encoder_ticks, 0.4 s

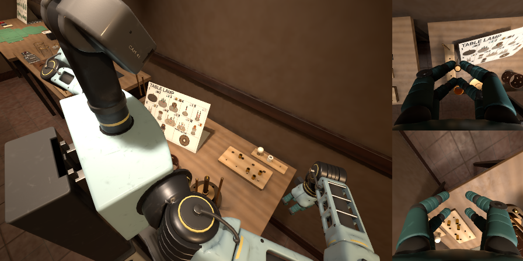R joints 72 63 -85 95 -99 79 50, 480 -326 191, 0 0 -100, -96 29 0, 28, tips 18 -22 131, 19 22 131, -19 22 131, -19 -22 131. L joints 108 116 -76 99 -91 102 -99, 285 620 435, 31 5 -95, 16 -99 -1, 4, tips 19 10 130, 19 -10 131, -19 -6 130, -19 5 130. Torso joints 788. Base. Camera 22 -312 857, 42 55 -72, 81 -59 2
2864,2764,1079,3134,917,2948,2615,28,18,-22,131,19,22,131,-19,22,131,-19,-22,131,3274,3372,1179,3176,1015,3211,920,4,19,10,130,19,-10,131,-19,-6,130,-19,5,130,788,0,0,2048

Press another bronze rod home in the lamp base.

2864,2763,1079,3132,918,2948,2614,27,18,-22,131,19,22,131,-19,22,131,-19,-21,130,3234,3356,1235,3432,1058,3225,1318,0,19,-2,125,19,10,121,-19,11,121,-19,-13,120,788,0,0,2048
